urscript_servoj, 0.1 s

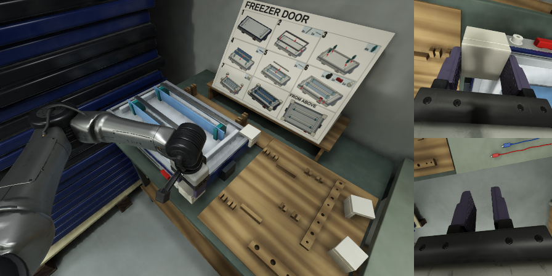R joints 122 78 -74 140 111 -104 66, 303 -321 383, 39 0 -92, -1 -100 0, 25. L joints 69 64 -74 130 -99 94 64, 389 281 115, 0 0 -100, 0 100 0, 57. Torso joints 303. Base. Head 44 48. Camera 217 54 623, 48 46 -74, 69 -72 0
servoj([2.1303, 1.3540, -1.2872, 2.4521, 1.9370, -1.8204, 1.1532]) # right
rq_move(186) # right
servoj([1.2082, 1.1246, -1.2959, 2.2680, -1.7209, 1.6321, 1.1184]) # left
rq_move(101) # left
set_torso([0.303])
set_base([0.000, 0.000, 0.0000])
set_head([0.7610, 0.8401])

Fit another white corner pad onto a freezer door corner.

servoj([1.2038, 1.1237, -1.2980, 2.2536, -1.7272, 1.6266, 1.1050]) # left
rq_move(127) # left
set_head([0.7593, 0.8403])
